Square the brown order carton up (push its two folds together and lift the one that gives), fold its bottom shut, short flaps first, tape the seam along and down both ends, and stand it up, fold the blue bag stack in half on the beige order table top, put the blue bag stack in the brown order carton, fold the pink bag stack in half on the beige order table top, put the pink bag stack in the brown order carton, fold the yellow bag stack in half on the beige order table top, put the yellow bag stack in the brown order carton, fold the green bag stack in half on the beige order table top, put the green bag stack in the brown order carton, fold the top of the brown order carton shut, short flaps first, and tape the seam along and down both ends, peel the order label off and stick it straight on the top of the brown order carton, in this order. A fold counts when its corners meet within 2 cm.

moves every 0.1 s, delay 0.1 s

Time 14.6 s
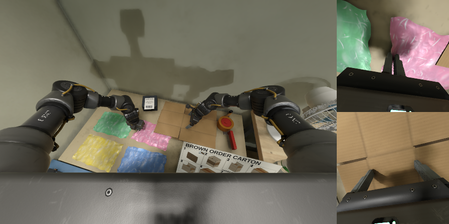C555 R535691364467594509526500597110e593584327 L441694347500600500596500473006e402580328 E500556

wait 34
L498500500
L492492498
L484484497
L474483501500499500500
L466488506
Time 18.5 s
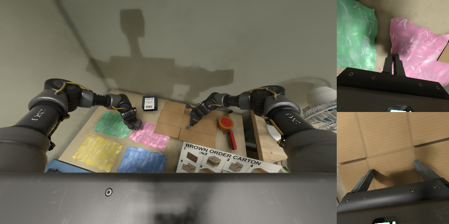C555 R535691364467594509526500597110e593584327 L435689347500600501596500474006e396576327 E500556

L461491508500498500500
L460491509500498500500
L461492509500498500500
L461492509500498500500e476495487
L461492509500498500500e477497486
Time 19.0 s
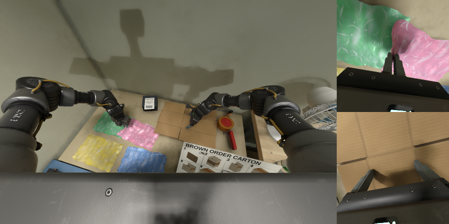C555 R535691364467594509526500597110e593584327 L415684351500600501597500477006e383571321 E500556

L464493508500498500500e481494489
L477495505e489495494
L492498502
hold
hold
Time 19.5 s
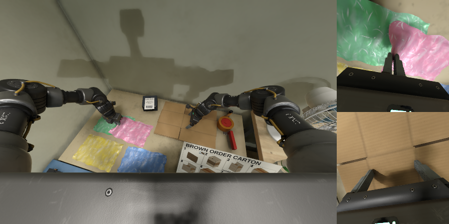C555 R535691364467594509526500597110e593584327 L405682353500600501598500478006e377570318 E500556

hold
hold
hold
R497502495 L480496499500497500500
R493502489 L460493496500494500500
R489502484 L448493493500493500500
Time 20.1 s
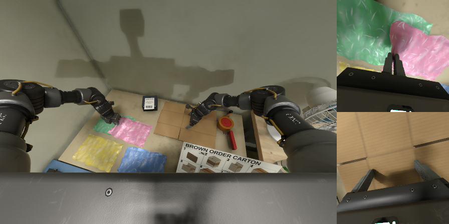C555 R533691362467594509526500596110e593584326 L397681352500600501598500482006e372568314 E500556

R488502483e499501500 L449496490
R489502484 L450499487
R491502486 L451502484500502500500
R495502491 L453505481499504500500
L454507480500505500500
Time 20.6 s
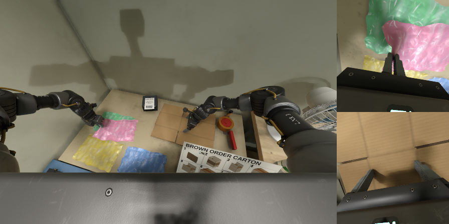C555 R529691356467594509526500596110e593584326 L372681345500600500598500483006e361566303 E500556

L454509481500506501500
L453512484500505501500
L456515494500504500500
L461518502500502500524
L476512505
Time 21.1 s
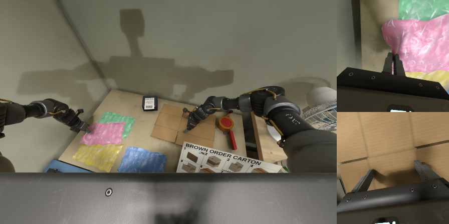C555 R529691356467594509526500596110e594584327 L350688339500600500597500475006e358571299 E500556

hold
hold
hold
hold
R500499499 L501496501500500500540
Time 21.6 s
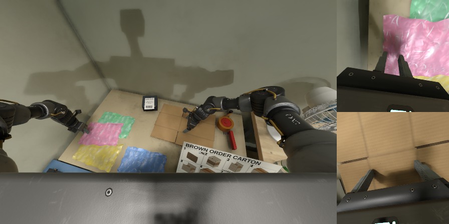C555 R529691356467594509526500596110e593584326 L347689340500600500597500475030e359572299 E500556

R501484498 L505476501500498500500
R505467497500500498460 L513456502501495500500
R519464493499500494460 L531456504503488501500
R533474487497500490460e515471503 L549469505504482502500
R544485485496500487468e512476502 L561478508504478503500
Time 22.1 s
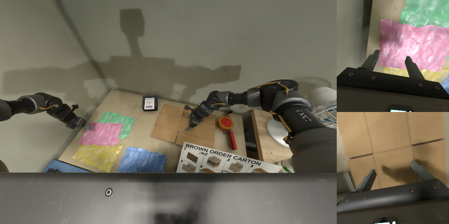C555 R536679353474596508526499596081e600574328 L359673342498600504600502490070e353561295 E500556

R547491484495500486500e510479501 L562481510503477503500
R549494483495500485500 L563483511504477502500
R549494482495500485500 L562483510504477502500
R549494482496500485500 L561484508504477502500
R549493482496500485500 L561485509504478502500
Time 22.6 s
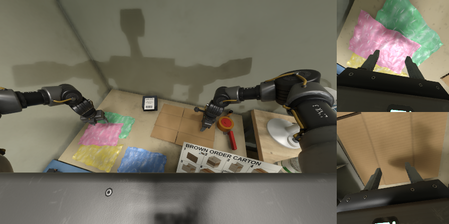C555 R560675344499600501526500596064e606566327 L390664346491599509595506531070e361561305 E500556

R549493482496500485500 L562489510504478502500
R549496483495500485500e509497495 L563492512504478503500e547504542
R546505485496500489500e513505491 L562497513504479503500e555504542
R541514488498500493500 L562500515504480502500e564499541
R526513492 L562502515503480502500e568497537
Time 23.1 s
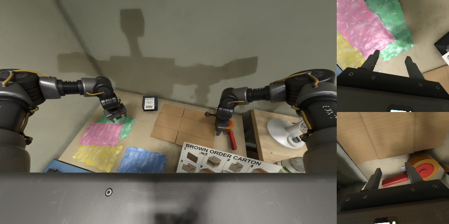C555 R584675336519598495526500596064e612566323 L422661352483598511577506564070e386562325 E500556

L562503515503481502500e573497532
L562505514504481502500e575500525
L560505515504481502500e576500518
L560507516504481502500e577506511
L558512516504480502500
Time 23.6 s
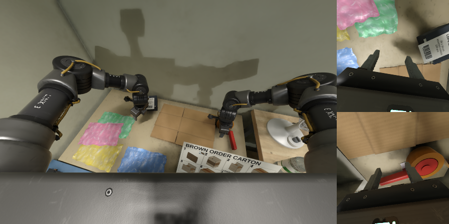C555 R586677335520598495526500597064e613566322 L454664361476596510551504586070e424562337 E500556

L548528515504479502500
L532541513504480502500
L514532508503487502500
L503513504
L498502501
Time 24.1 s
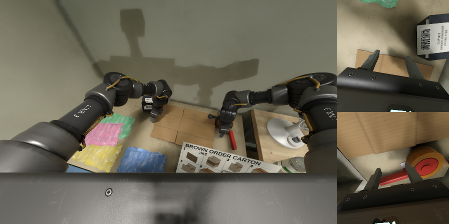C555 R586677335520598495526500597064e613566322 L468676366470595507526501597070e449576333 E500556

L498501499501500499500
hold
hold
R500500500 L499500500
R498500500500499500500 L497500499 B501500497
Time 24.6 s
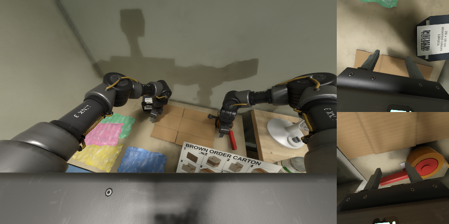C555 R586677335520598495526500597064e613566322 L468676366470595508526500597070e447576333 E500556

R496499500 L495500496500499500500 B503500492
R496499499 L495500495 B504500488
R498500498 L497500496 B504500488
R498501499500499500500 L497500497 B503500492
R496500501 L496500497500499500500
